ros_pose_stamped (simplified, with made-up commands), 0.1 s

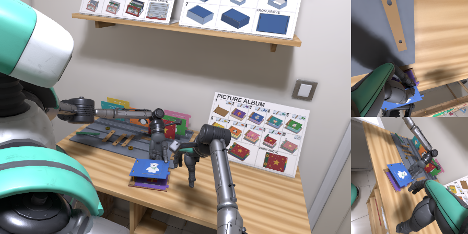R 448 16 167, -1 -2 -100, 13 99 -2, 86, tips 16 -4 124, 24 97 126, 6 97 125, -10 41 66, -21 39 60. L 495 214 56, -30 -95 -7, 2 -8 100, 0, tips 15 -40 124, 23 -51 126, 6 -53 125, -10 -43 56, -22 -42 51. Base. Camera 74 -478 679, 49 75 -45, 86 -51 8
right_pose: {position: {x: 0.4475, y: 0.0156, z: 0.1673}, orientation: {x: -0.066, y: -0.998, z: 0.008, w: 0.005}}
right_gripper: {position: 0.0858}
right_thumb: {thumb_x: 0.0155, thumb_y: -0.0036, thumb_z: 0.1244}
right_index: {index_x: 0.0237, index_y: 0.0969, index_z: 0.1255}
right_middle: {middle_x: 0.0061, middle_y: 0.0975, middle_z: 0.1253}
right_ring: {ring_x: -0.0097, ring_y: 0.0407, ring_z: 0.0657}
right_little: {little_x: -0.0214, little_y: 0.0389, little_z: 0.0596}
left_pose: {position: {x: 0.4947, y: 0.2140, z: 0.0564}, orientation: {x: 0.725, y: -0.096, z: -0.115, w: 0.672}}
left_gripper: {position: 0.0000}
left_thumb: {thumb_x: 0.0148, thumb_y: -0.0401, thumb_z: 0.1238}
left_index: {index_x: 0.0231, index_y: -0.0512, index_z: 0.1260}
left_middle: {middle_x: 0.0064, middle_y: -0.0528, middle_z: 0.1250}
left_ring: {ring_x: -0.0099, ring_y: -0.0428, ring_z: 0.0559}
left_little: {little_x: -0.0220, little_y: -0.0419, little_z: 0.0505}
base: {forward: 0.0000, left: 0.0000, turn_left: 0.000}

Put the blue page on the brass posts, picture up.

right_pose: {position: {x: 0.4475, y: 0.0156, z: 0.1672}, orientation: {x: -0.066, y: -0.998, z: 0.008, w: 0.005}}
right_gripper: {position: 0.0855}
right_thumb: {thumb_x: 0.0155, thumb_y: -0.0035, thumb_z: 0.1244}
right_index: {index_x: 0.0237, index_y: 0.0971, index_z: 0.1255}
right_middle: {middle_x: 0.0060, middle_y: 0.0976, middle_z: 0.1253}
right_ring: {ring_x: -0.0098, ring_y: 0.0408, ring_z: 0.0659}
right_little: {little_x: -0.0209, little_y: 0.0392, little_z: 0.0597}
left_pose: {position: {x: 0.4944, y: 0.2141, z: 0.0555}, orientation: {x: 0.725, y: -0.112, z: -0.102, w: 0.672}}
left_thumb: {thumb_x: 0.0178, thumb_y: -0.0565, thumb_z: 0.1176}
left_index: {index_x: 0.0210, index_y: -0.0423, index_z: 0.1227}
left_middle: {middle_x: 0.0054, middle_y: -0.0449, middle_z: 0.1209}
left_ring: {ring_x: -0.0100, ring_y: -0.0430, ring_z: 0.0558}
left_little: {little_x: -0.0216, little_y: -0.0419, little_z: 0.0504}
